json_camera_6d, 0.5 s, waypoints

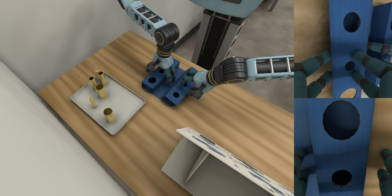R 65 -111 767, -3 52 85, -77 -55 32, 112, tips 19 -66 131, 19 66 131, -19 66 131, -19 -66 131. L 175 -48 693, -41 16 90, -64 -75 -17, 31, tips 18 23 130, 19 -24 130, -19 -24 130, -19 23 130. Base. Camera 594, -3 -56 -83
{"right": {"position": [0.065, -0.111, 0.767], "rotation": [-0.638, 0.647, -0.419, -0.770, -0.555, 0.315], "gripper": 0.112, "thumb": [0.019, -0.066, 0.131], "index": [0.019, 0.066, 0.131], "middle": [-0.019, 0.066, 0.131], "ring": [-0.019, -0.066, 0.131]}, "left": {"position": [0.175, -0.048, 0.693], "rotation": [-0.644, 0.645, -0.411, -0.643, -0.748, -0.167], "gripper": 0.031, "thumb": [0.018, 0.023, 0.130], "index": [0.019, -0.024, 0.130], "middle": [-0.019, -0.024, 0.130], "ring": [-0.019, 0.023, 0.130]}, "base": [0.000, 0.000, 0.000]}

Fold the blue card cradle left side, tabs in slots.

{"right": {"position": [0.064, -0.108, 0.775], "rotation": [-0.637, 0.647, -0.418, -0.768, -0.578, 0.275], "gripper": 0.112, "thumb": [0.019, -0.062, 0.132], "index": [0.019, 0.066, 0.131], "middle": [-0.019, 0.066, 0.131], "ring": [-0.019, -0.056, 0.135]}, "left": {"position": [0.173, -0.050, 0.693], "rotation": [-0.644, 0.644, -0.412, -0.645, -0.747, -0.159], "gripper": 0.038, "thumb": [0.018, 0.026, 0.131], "index": [0.019, -0.028, 0.131], "middle": [-0.019, -0.028, 0.131], "ring": [-0.019, 0.030, 0.131]}, "base": [0.000, 0.000, 0.000]}
